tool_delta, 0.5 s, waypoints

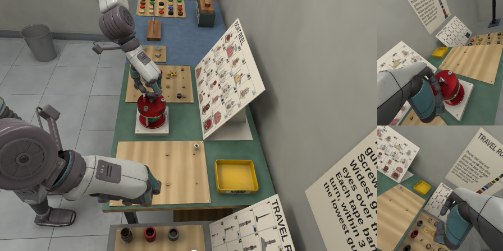R -85 500 193, 1 100 0, 100 -1 6, 10, tips 24 37 133, 26 79 135, 9 55 92. L -99 621 631, 0 100 0, -86 0 50, 0, tips 23 -43 133, 27 -73 135, 9 -54 85. Base. Camera 728, 6 78 62, 100 -8 0

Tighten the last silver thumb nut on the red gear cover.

R500500500500500500501t500500500i500500500m500500500 L499499501500500500507t500505500i499496500m500500504 B500500500
